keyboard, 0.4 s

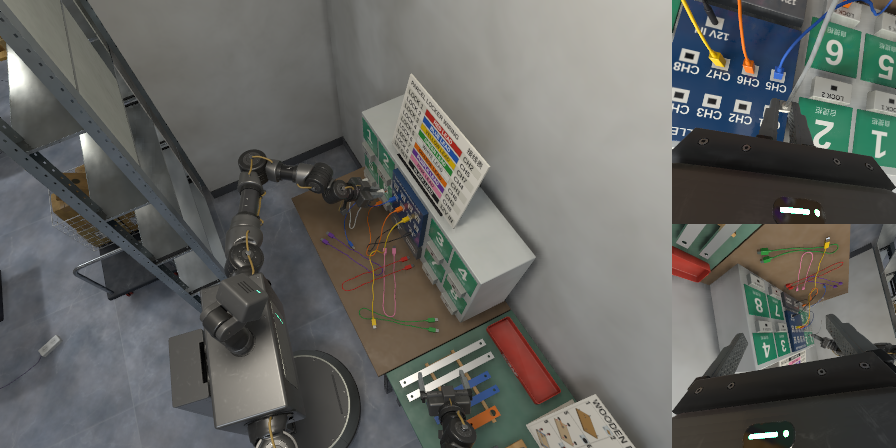R 180 1324 222, -3 57 82, -100 0 -4, 110. L 29 1328 888, 72 60 35, -43 -1 90, 15. Base. Camera 1643, -9 86 49, 100 10 0

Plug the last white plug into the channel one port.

L> d6 r5 s11 x15
